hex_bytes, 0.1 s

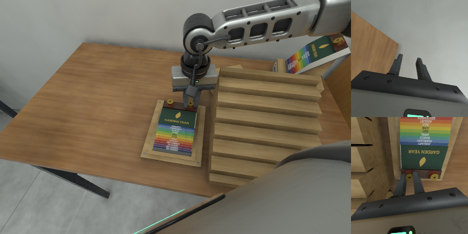R 46 378 321, 0 100 0, -100 0 -8, 19. L -461 251 306, -24 23 94, -5 -97 22, 36. Base. Head -23 55. Camera 446, 0 82 57, 100 0 0

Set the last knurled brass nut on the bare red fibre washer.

80A7FC806800800800FF1800800800800800800AB5800800800800800
